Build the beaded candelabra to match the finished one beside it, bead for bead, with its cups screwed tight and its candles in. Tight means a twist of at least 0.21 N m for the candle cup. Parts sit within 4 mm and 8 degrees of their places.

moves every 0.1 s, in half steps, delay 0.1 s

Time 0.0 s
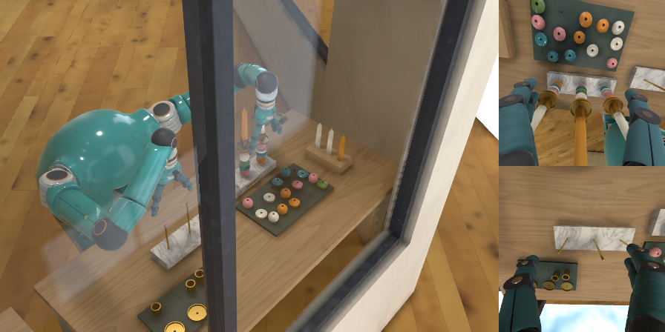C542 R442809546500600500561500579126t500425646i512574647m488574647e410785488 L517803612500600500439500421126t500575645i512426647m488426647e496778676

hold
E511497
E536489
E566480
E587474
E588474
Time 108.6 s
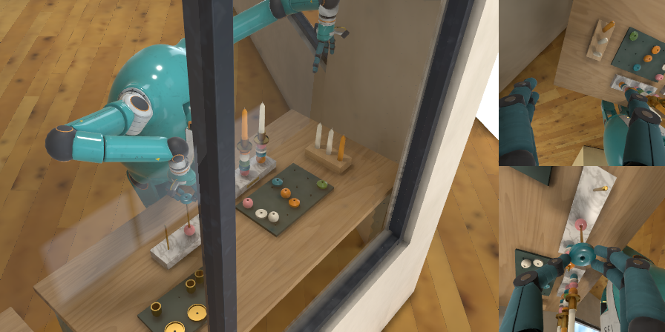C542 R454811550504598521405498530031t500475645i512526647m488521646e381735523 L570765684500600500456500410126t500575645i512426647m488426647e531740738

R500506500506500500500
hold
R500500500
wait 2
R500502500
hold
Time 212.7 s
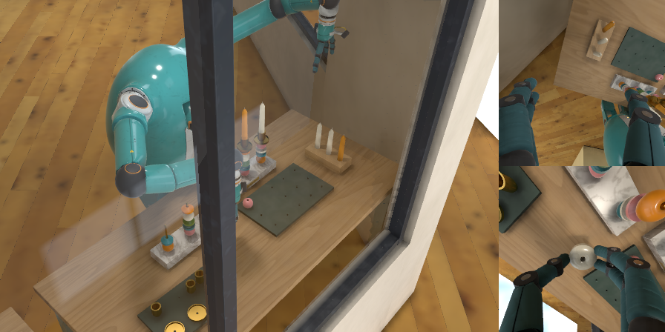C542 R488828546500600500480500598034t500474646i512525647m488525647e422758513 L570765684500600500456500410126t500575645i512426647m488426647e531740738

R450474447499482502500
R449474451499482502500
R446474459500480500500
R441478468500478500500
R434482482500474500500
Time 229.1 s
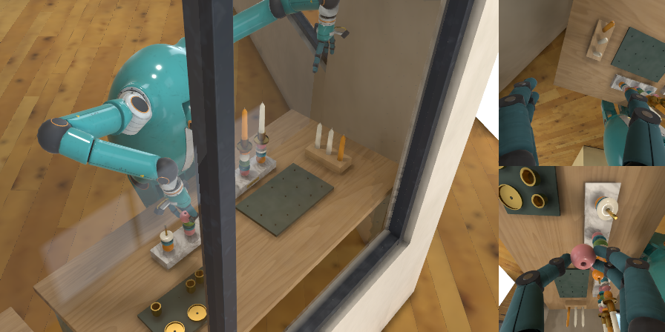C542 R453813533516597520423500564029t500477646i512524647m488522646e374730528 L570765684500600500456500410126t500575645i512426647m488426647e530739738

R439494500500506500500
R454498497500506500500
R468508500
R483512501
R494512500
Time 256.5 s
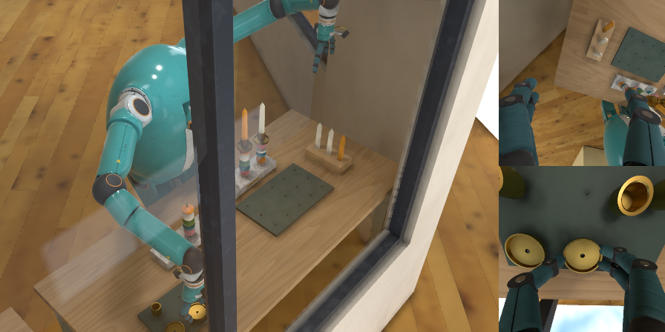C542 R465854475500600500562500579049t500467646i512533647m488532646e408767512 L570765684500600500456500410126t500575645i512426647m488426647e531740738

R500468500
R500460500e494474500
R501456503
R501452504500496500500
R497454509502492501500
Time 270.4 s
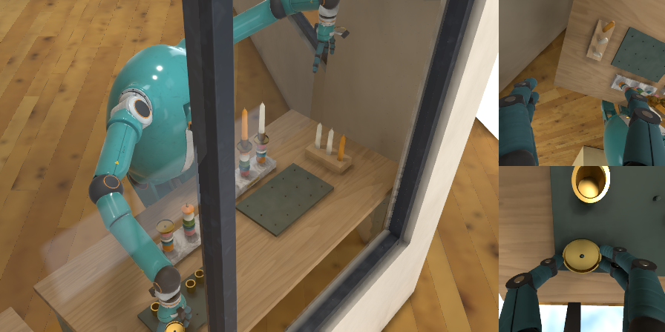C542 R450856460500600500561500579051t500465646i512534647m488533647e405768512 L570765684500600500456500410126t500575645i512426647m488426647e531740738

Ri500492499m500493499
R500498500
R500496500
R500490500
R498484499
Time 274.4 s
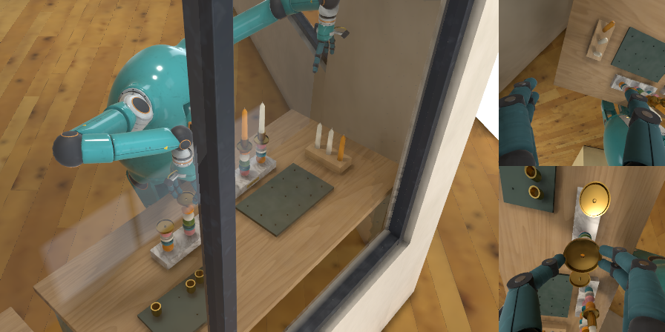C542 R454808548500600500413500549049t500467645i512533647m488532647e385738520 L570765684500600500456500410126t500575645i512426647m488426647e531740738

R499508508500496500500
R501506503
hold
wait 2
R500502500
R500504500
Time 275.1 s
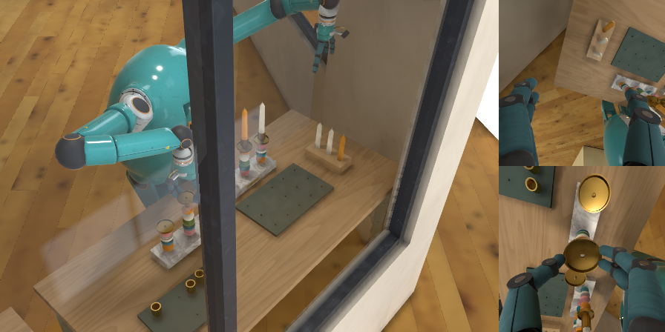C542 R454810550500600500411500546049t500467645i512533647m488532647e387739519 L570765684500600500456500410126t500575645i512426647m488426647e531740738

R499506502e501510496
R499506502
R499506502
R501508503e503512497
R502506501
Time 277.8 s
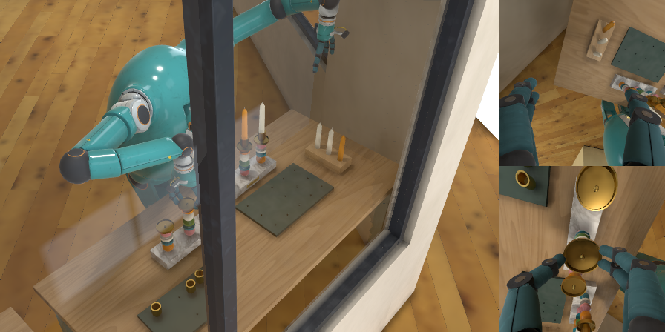C542 R454818551500600500411500547050t500466645i512533647m488532647e388749516 L570765684500600500456500410126t500575645i512426647m488426647e531740738

Rt500498500i500502500m500502500
Rt500497500i500503500m500503500
Rt500496500i500504500m500504500
Rt500495500i500505500m500506500
hold
Rm500503500
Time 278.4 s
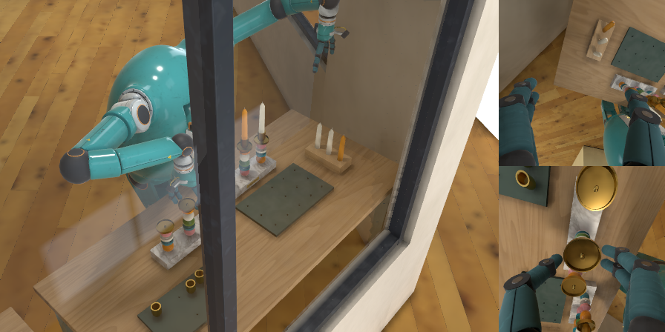C542 R454817551500600500411500547060t500461646i512538647m488537647e388749516 L570765684500600500456500410126t500575645i512426647m488426647e531740738

hold
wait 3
R500496500
R500490500
R500478500
R501468498
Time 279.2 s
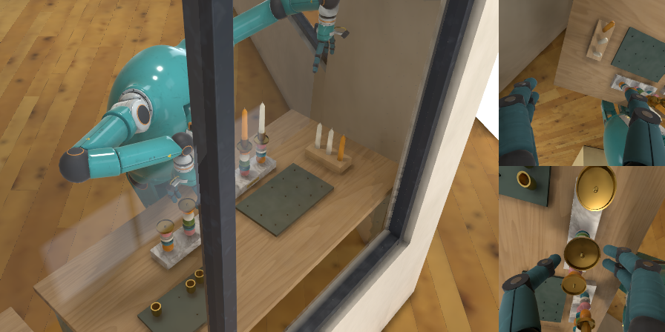C542 R454816551500600500411499546063t500460645i512540647m488539647e388748517 L570765684500600500456500410126t500575645i512426647m488426647e531740738

R503464492e491478508
R506466483500502500500
R510476470500504500500e492482506
R515484456500506500500
R519494445500508500500
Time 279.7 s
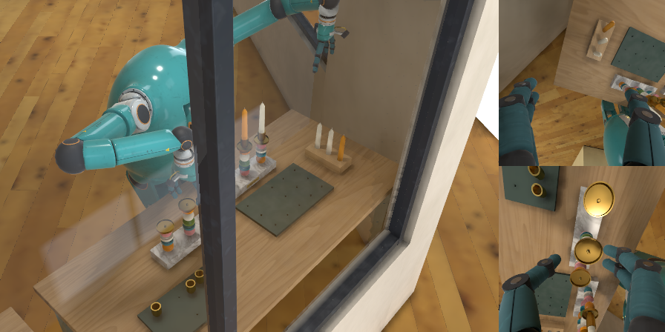C542 R456807546500600500412500548063t500460645i512540647m488539647e386742519 L570765684500600500456500410126t500575645i512426647m488426647e531740738

R524502436500508500500
R525502432498508499500
R524506430498510499500
R520512433500510500500
R517520436500510500500
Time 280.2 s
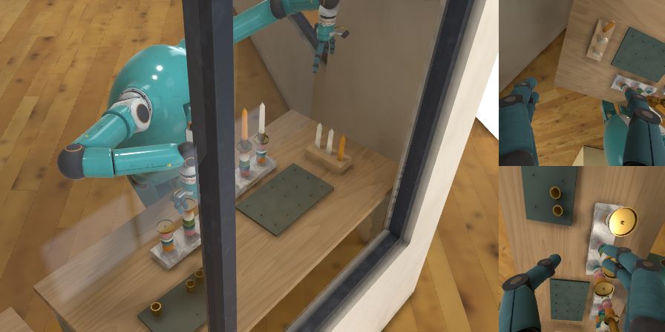C542 R462808528500600501417500556063t500460645i512540647m488539647e387746517 L570765684500600500456500410126t500575645i512426647m488426647e531740738

R513532441498510499500
R510540446498508499500
R508544450498508499500
R508548452498510499500
R505546460498508499500
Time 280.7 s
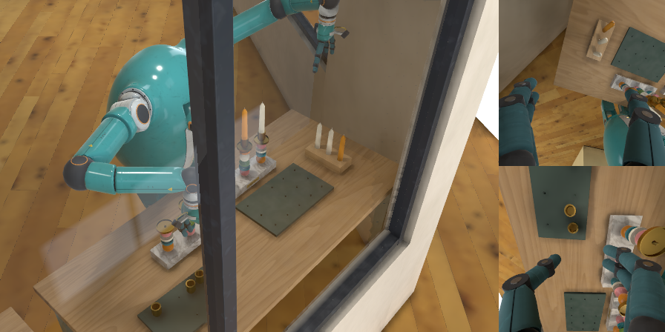C542 R465818513500600501422500563063t500460645i512540647m488539647e390754515 L570765684500600500456500410126t500575645i512426647m488426647e531740738

R503540467500506500500
R502528475500504500500
R501518485
R500508494498502499500
R501502498
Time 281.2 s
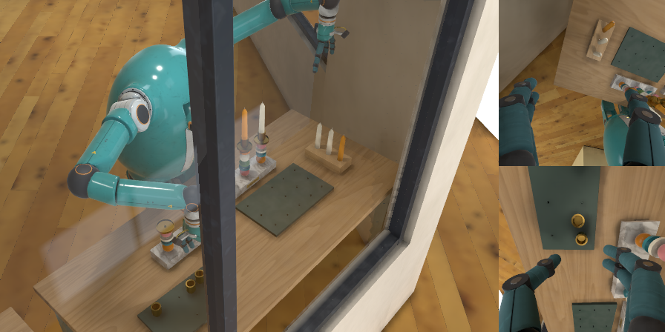C542 R465827505500600501425500566063t500460645i512540647m488539647e392761514 L570765684500600500456500410126t500575645i512426647m488426647e531740738

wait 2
R502500501
R507500504500498500500 B500499498
R513500506 B499497496
R518500508500498500500 B499496493
R523500512500496500500 B499495491
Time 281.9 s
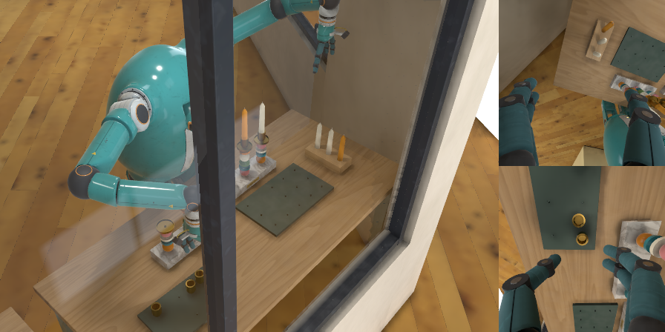C542 R466827506500600500425500566063t500460645i512540647m488539647e392762514 L570765683500600500456500410126t500575645i512426647m488426647e531740737

R530500516500496500500 B498494489
R536500520500496500500e533518496 B498492488
R539500522500494500500 B498491486
R545500524500492500500 B498490484
R549504526500492500500 B497489482
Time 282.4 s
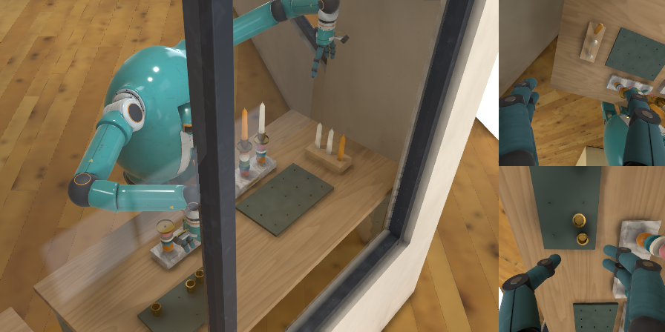C542 R466826505500600500425500566063t500460645i512540647m488539647e391767511 L569765674500600500452500412126t500575645i512426647m488426647e532739730

R552500529501492498500 B497489481
R556500531500492500500 B497488480
R558500532500492500500 B497487479
R562500534500492500500 B497487478
R562500535500492500500 B497487477
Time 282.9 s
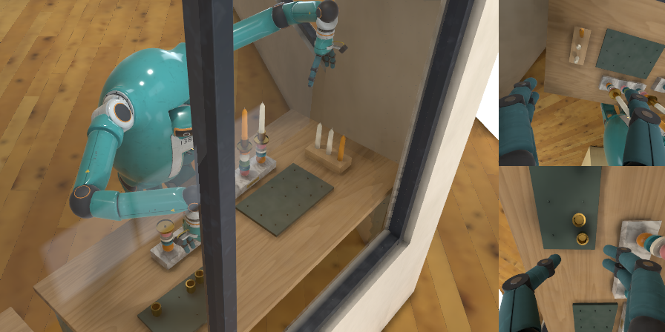C542 R466827506500600500425500566063t500460645i512540647m488539647e392775508 L566765659500600500445500416126t500575645i512426647m488426647e533740717

R564498536500490500500 B496486477
R565500537500490500500 B496486476
R563500536500490498500 B496486476
R562500534500492498500 B496486477
R565500535500492500500 B497486477
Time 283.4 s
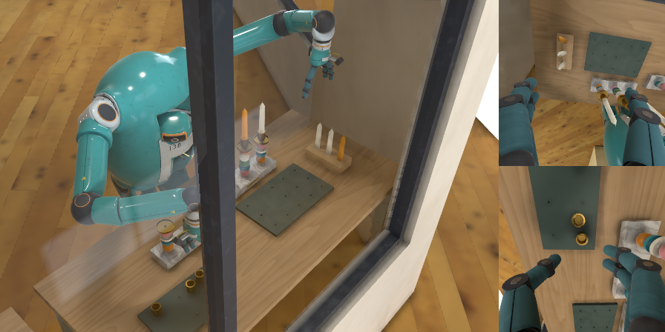C542 R466827506500600501425500566063t500460645i512540647m488539647e392779506 L561765640500600500438500422126t500575645i512426647m488426647e534740702

R561500534498492500500 B497486478
R558500532498490500500 B497487479
R556500531500492500500 B497488480
R553500530500492500500 B497489481
R549500527500492500500 B497489482
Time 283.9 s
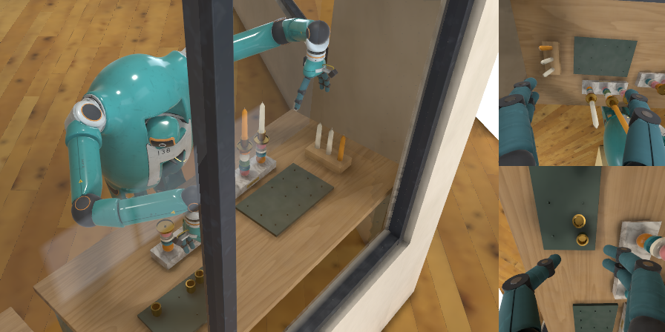C542 R466827505500600500425500566063t500460645i512540647m488539647e392781507 L555765623500600500432500427126t500575645i512426647m488426647e533740687

R544500525500494498500 B497490483
R538500520500494498500 B498491485
R536498519 B498492487
R532500517500496500500 B499494490
R524500513500496500500 B499495491
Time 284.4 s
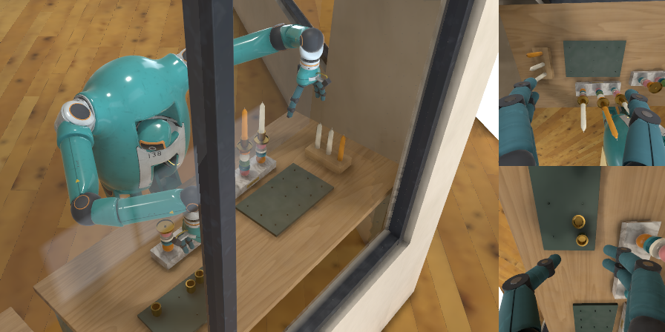C542 R465826505500600500425500567063t500460645i512540647m488539647e392781508 L549765612500600500427500431126t500575645i512426647m488426647e531740676

R518500509 B499496493
R512500507500498500500 B499497495
R506500504
hold
hold
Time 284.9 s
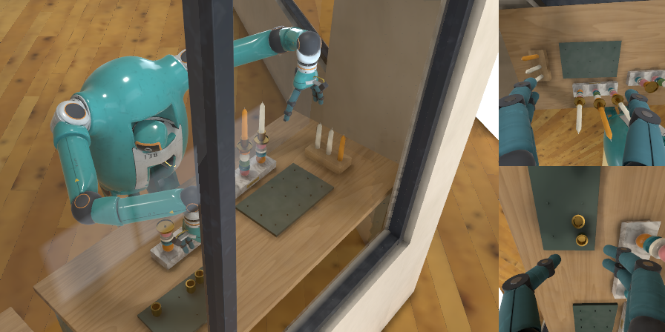C542 R465827505500600500425500566063t500460645i512540647m488539647e392781509 L547765608500600500426500433126t500575645i512426647m488426647e531740673

E508499
E531496
E563491
E589488
E598487
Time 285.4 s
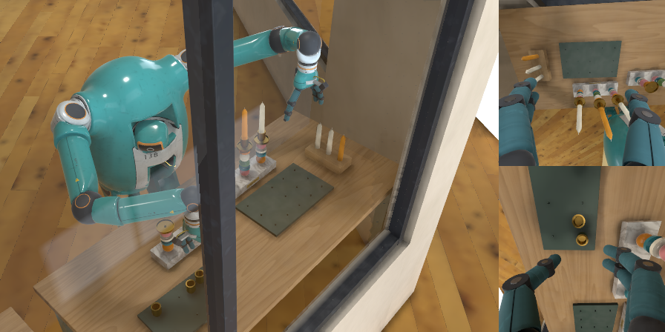C542 R465827505500600500425500566063t500460645i512540647m488539647e392781509 L547765608500600500426500433126t500575645i512426647m488426647e531740673

E584489
E554493
hold
hold
hold
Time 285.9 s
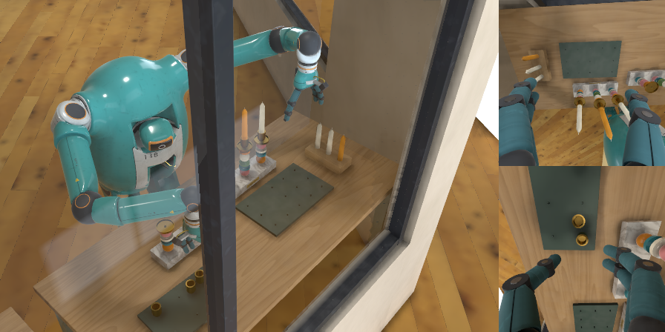C542 R465827505500600500425500566063t500460645i512540647m488539647e392781509 L547765608500600500426500433126t500575645i512426647m488426647e531740673

hold
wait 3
Rt500495501i500505501m500505501
Rt500485503i500515502m500517502
Rt500476502i500527501m500526501
Rt500473500i500528499m500526500
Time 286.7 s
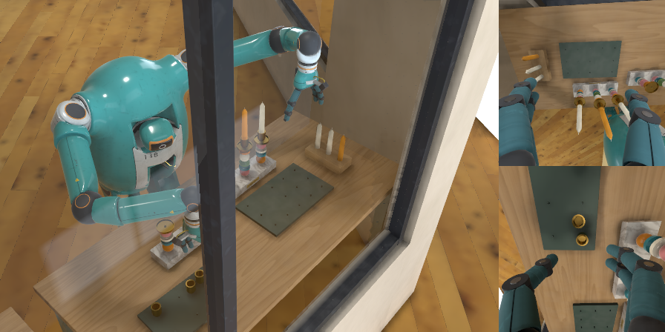C542 R465827505500600500425500566081t500451648i512548649m488548648e392781509 L547765608500600500426500433126t500575645i512426647m488426647e531740673

Rt500479498i500520498
Ri500511498m500512498
Rt500494498
hold
Rt500503499i500496499m500497499
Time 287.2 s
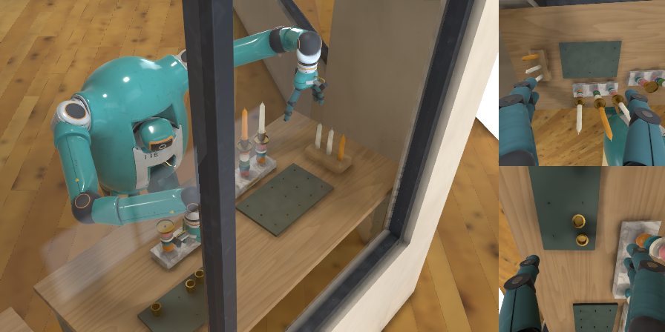C542 R465827505500600500425500566126t500425646i512574647m488573647e392781509 L547765608500600500426500433126t500575645i512426647m488426647e531740673

R500504500t500512500i500488500m500488500
R500508500t500512500
R500516500t500511500i500489500m500489500
R500522500t500507500i500489500m500489500
R498528499t500506500i500489500m500489500
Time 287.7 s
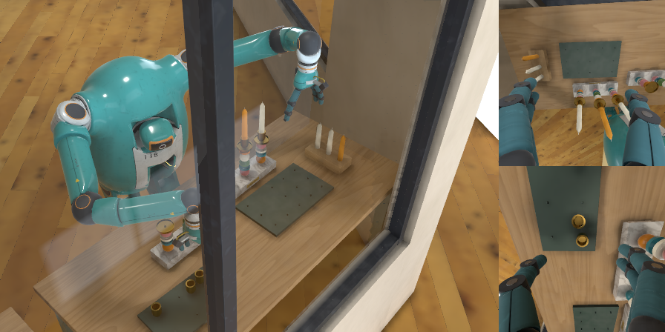C542 R466829505500600500425500566105t500439646i512560647m488560647e392782509 L547765608500600500426500433126t500575645i512426647m488426647e531740673

R498530499t500505500i500489500m500489500
R499530502t500506500i500489500m500489500
R502530501t500507500i500489500m500489500
R503532499t500508500i500489500m500489500
R501532498t500508500i500489500m500489500
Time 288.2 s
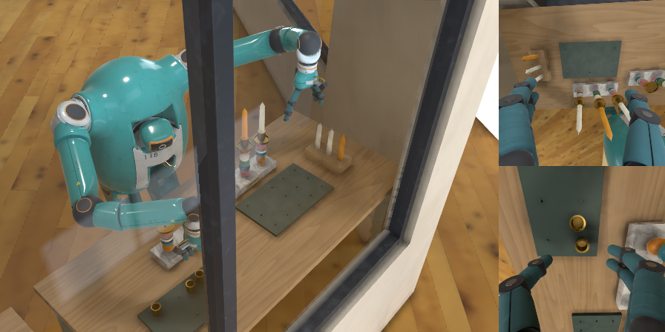C542 R465837505500600500425500566079t500448646i512544647m488544647e391786510 L547765608500600500426500433126t500575645i512426647m488426647e531740673

R498526499t500509500i500488500m500488500
R498522499t500509500i500488500m500488500
R500516500t500509500i500489500m500489500
R500510500t500510499i500494499m500494499
R500504500t500511499i500496499m500496499
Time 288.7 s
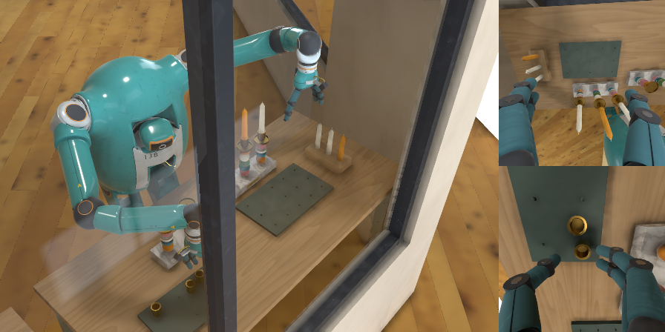C542 R465843505500600500425500566050t500460646i512528647m488528647e391789511 L547765608500600500426500433126t500575645i512426647m488426647e531740673

Rt500512500i500498500m500498500
Rt500502500i500496500m500497500
Rt500502500i500499500m500499500
Rt500502500i500499500m500499500
Rt500507499i500497499m500497499
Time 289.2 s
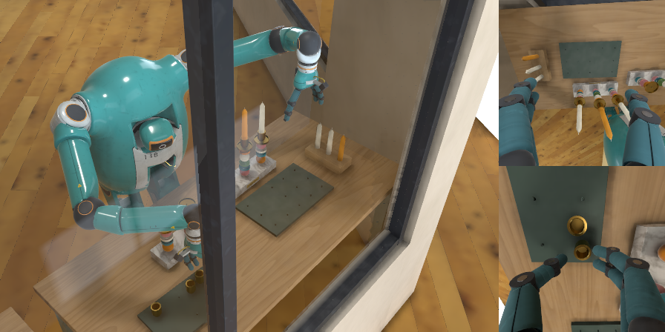C542 R465844505500600500425500566037t500470646i512524646m488524646e391789511 L547765608500600500426500433126t500575645i512426647m488426647e531740673

Rt500501500i500501500m500501500
R501504503499500502500t500502500
R501510503
R502518501
R500524500
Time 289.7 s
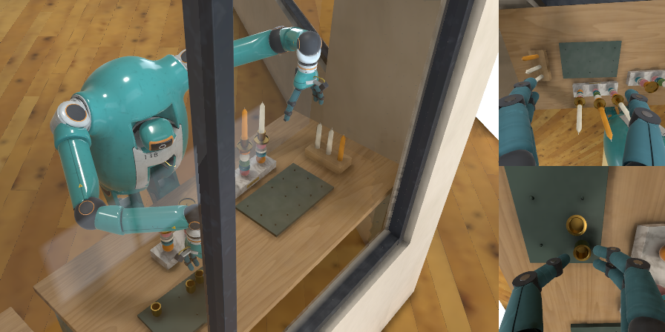C542 R465845505499600500425500566034t500474645i512525646m488525646e391789511 L547765608500600500426500433126t500575645i512426647m488426647e531740673

R499526502
R499524502
R500518500
R500510500
R502504501
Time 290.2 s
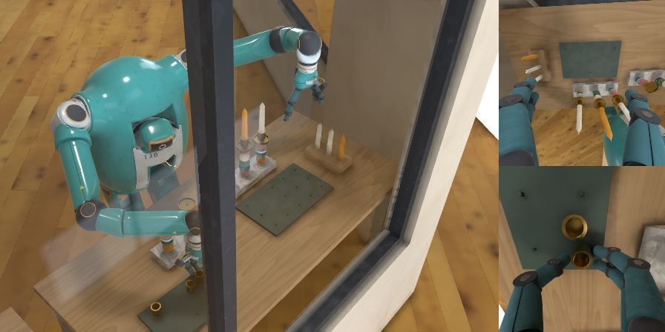C542 R465851506499600500425500566034t500474645i512525646m488525646e391792512 L547765608500600500426500433126t500575645i512426647m488426647e531740673

R502502501
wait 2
Rt500505500i500496500m500495500
hold
Rt500505500i500496500
Rt500505500i500496500m500495500
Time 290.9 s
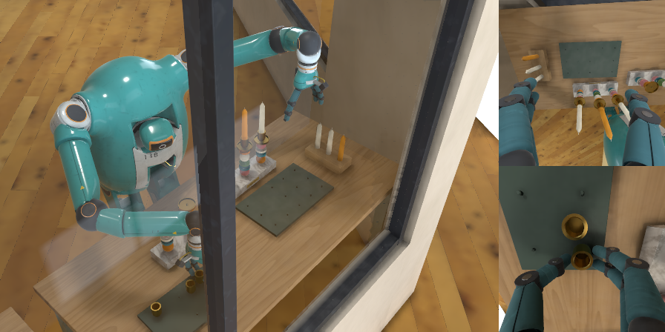C542 R466852506499600500425500566028t500477645i512523646m488522646e391792512 L547765608500600500426500433126t500575645i512426647m488426647e531740673

Rt500499500i500496500m500496500
Rt500499500i500501500m500495500
Ri500501500m500495500
Rm500495500
Rt500503499i500497500m500499500
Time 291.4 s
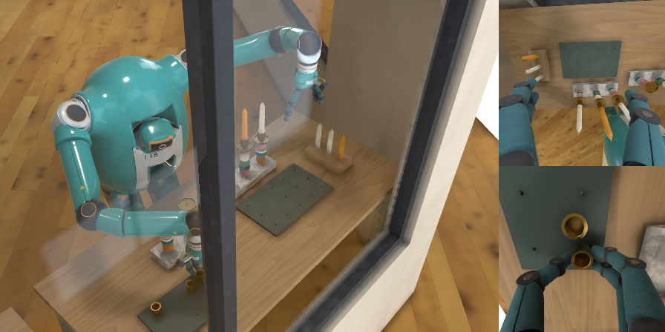C542 R466852506499600500425500566025t500477646i512521647m488516647e391792512 L547765608500600500426500433126t500575645i512426647m488426647e531740673

Rt500507498i500495499m500498499
Rt500506498i500496499m500499499
Ri500496499m500497499
R500496500t500505499
R500490500t500506498i500495498m500495498
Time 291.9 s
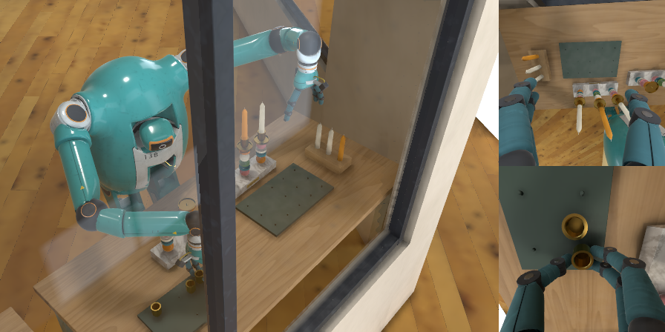C542 R466852506499600500425500566022t500479645i512520647m488516647e391792512 L547765608500600500426500433126t500575645i512426647m488426647e531740673

R500482500
R500476500i500494498
R500466500
R499458502t500507498
R501454503t500508498i500493498m500495498
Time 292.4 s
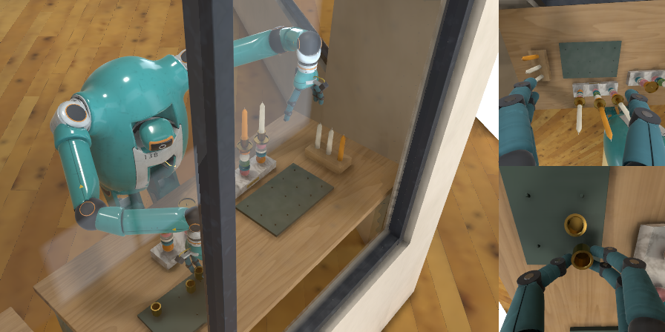C542 R466846506500600500425500566021t500479645i512520646m488515646e391790511 L547765608500600500426500433126t500575645i512426647m488426647e531740673

R503452508500498500500m500494498
R506452514500494500500
R512452526500490500500t500508497
R517452542500484500500
R521454553500480500500e526472502
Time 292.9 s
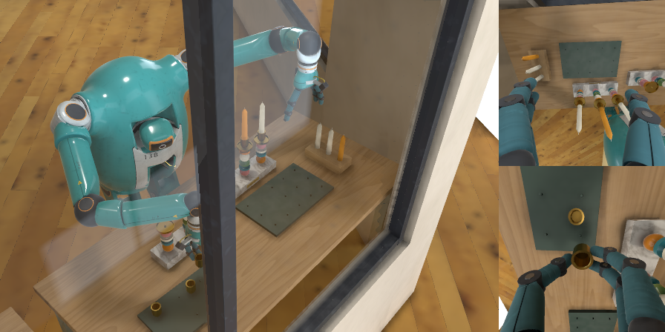C542 R467833509500600500422500563021t500480645i512520646m488515646e393784510 L547765608500600500426500433126t500575645i512426647m488426647e531740673

R523458561500478500500e530460502
R526460564502478501500
R525458566502478501500e536462509
R522458564500478500500e533458510
R521458562500478500500e534460512
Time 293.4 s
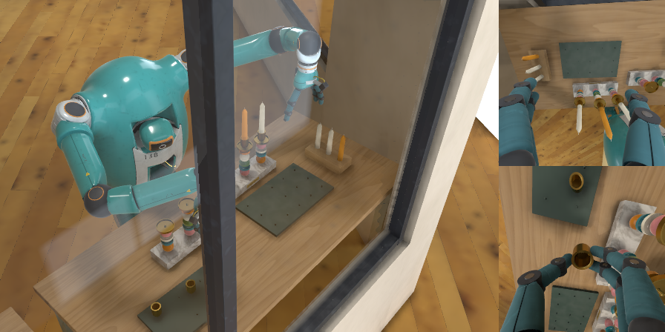C542 R473821526500600500411500546021t500480645i512520646m488515646e401775511 L547765608500600500426500433126t500575645i512426647m488426647e531740673

R518464563500478500500e531458513
R513472564502478501500
R503476566502476501500
R492484570500476500500e518490509
R483490574501478498500e513482506
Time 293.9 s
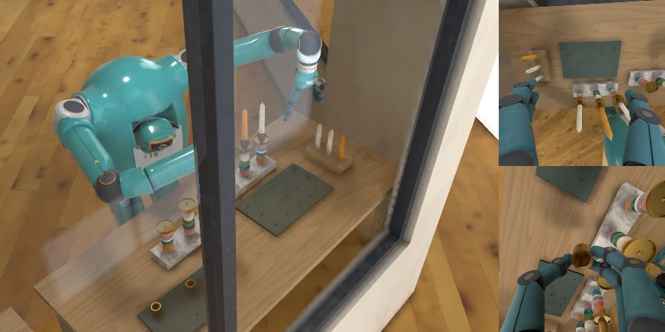C542 R477812543499600500403500526021t500480645i512520646m488515646e410767515 L547765608500600500426500433126t500575645i512426647m488426647e531740673

R478494576500478500500e511474505
R476498571500478500500
R477502564502480501500
R480504553502484501500
R488508538500488500500
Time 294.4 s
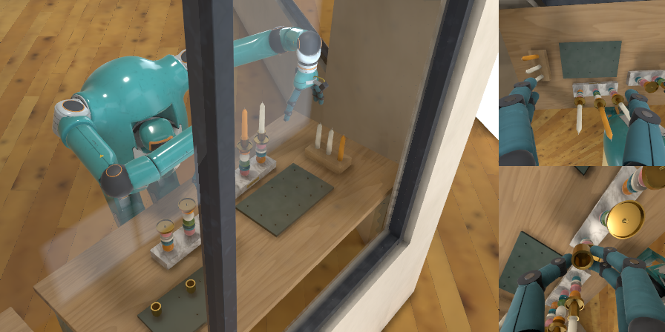C542 R472811563500600499400500505020t500480645i512520646m488515646e414763517 L547765608500600500426500433126t500575645i512426647m488426647e531740673

R493510523500494500500
R497510510502498501500
R499508502
hold
hold
